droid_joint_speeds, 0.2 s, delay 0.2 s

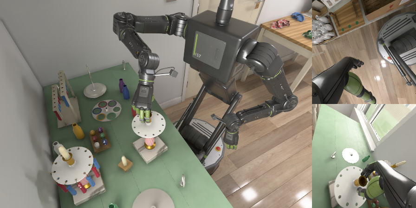R joints 103 24 -99 101 73 -59 52, 504 9 1027, -1 -2 -100, 84 54 -2, 36, tips 15 21 125, 24 72 125, 6 72 125, -10 40 65, -21 39 59. L joints -32 31 -14 125 15 -102 33, 85 269 698, -78 7 -62, -62 -19 76, 96, tips 15 12 123, 21 -106 124, 4 -106 125, -13 -107 122, -28 -104 102. Torso joints 430. Base. Camera 830 400 1630, -48 -49 -73, -71 70 -1

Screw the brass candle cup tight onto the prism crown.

[-0.36, -0.03, 0.43, -0.55, 1.10, -0.19, -2.38, 0.62, 0.000, 0.000, 0.000, 0.000, 0.000, 0.000, 0.000, 0.000, 0.000, 0.000, 0.000, 0.000, 0.000, 0.000, 0.000, 0.00, 0.00, 0.00, 0.00, 0.00, 0.00, 0.00, 0.00, 0.000, 0.000, 0.000, 0.000, 0.000, 0.000, 0.000, 0.000, 0.000, 0.000, 0.000, 0.000, 0.000, 0.000, 0.000, 0.000, 0.000, 0.000, 0.00]
